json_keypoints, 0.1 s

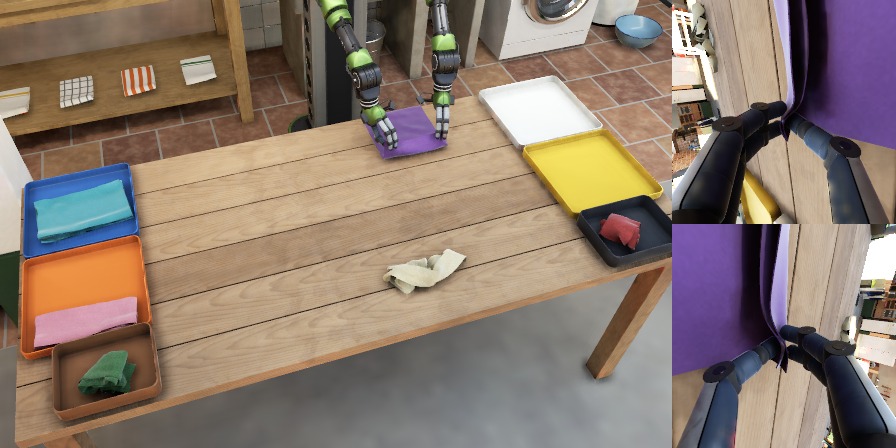R 748 -92 49, 74 26 -62, 59 21 78, 0, tips 0 -10 145, 12 5 147, -12 8 146. L 749 87 49, 73 -28 -62, -58 21 -78, 0, tips 0 9 146, 12 -6 147, -12 -5 147. Base. Camera 2173 -738 1393, -64 21 -74, 31 95 0
{"right": {"points": [659.5, -123.4, 123.5, 742.0, -94.3, 40.8, 753.8, -90.0, 56.5], "thumb": [0.0, -10.0, 144.6], "index": [11.5, 4.6, 147.0], "middle": [-11.5, 8.1, 145.7]}, "left": {"points": [660.6, 120.1, 123.3, 742.7, 88.8, 41.0, 754.3, 84.5, 56.7], "thumb": [0.0, 8.8, 145.9], "index": [11.5, -5.7, 147.0], "middle": [-11.5, -5.0, 147.0]}, "base": [0.0, 0.0, 0.000]}

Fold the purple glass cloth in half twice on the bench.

{"right": {"points": [659.1, -123.6, 123.5, 741.6, -94.2, 40.9, 753.4, -90.0, 56.7], "thumb": [0.0, -3.3, 141.6], "index": [11.5, -2.6, 143.7], "middle": [-11.5, 4.4, 143.7]}, "left": {"points": [662.2, 119.1, 122.7, 744.3, 87.8, 40.4, 756.0, 83.6, 56.1], "thumb": [0.0, 3.2, 143.9], "index": [11.5, -0.9, 145.1], "middle": [-11.5, -0.8, 145.0]}, "base": [0.0, 0.1, 0.000]}
